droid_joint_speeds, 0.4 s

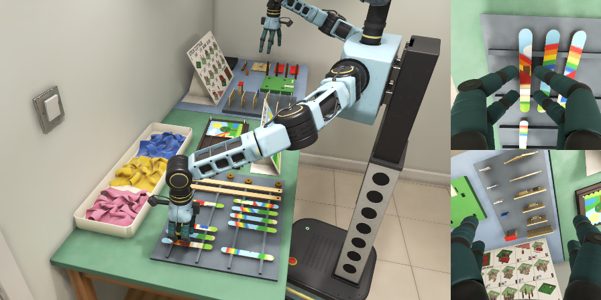R joints 90 48 -65 91 -90 115 133, 495 -252 321, 0 0 -100, 0 100 0, 112, tips 19 -66 131, 19 66 131, -19 66 131, -19 -66 131. L joints 76 85 -102 54 -75 68 -104, 345 686 55, 0 0 -100, 33 -94 0, 19, tips 19 17 131, 19 -17 131, -19 -17 131, -19 18 131. Torso joints 713. Base. Camera -69 1231 798, 39 -74 -56, -88 -48 2

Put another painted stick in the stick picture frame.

[0.00, 0.00, 0.00, 0.00, 0.00, 0.00, 0.00, 0.00, 0.000, 0.000, 0.000, 0.000, 0.000, 0.000, 0.000, 0.000, 0.000, 0.000, 0.000, 0.000, -0.14, -0.08, -0.04, -0.10, 0.14, -0.13, -0.06, 0.83, 0.000, 0.000, 0.000, 0.000, 0.000, 0.000, 0.000, 0.000, 0.000, 0.000, 0.000, 0.000, 0.000, 0.000, 0.000, 0.000]
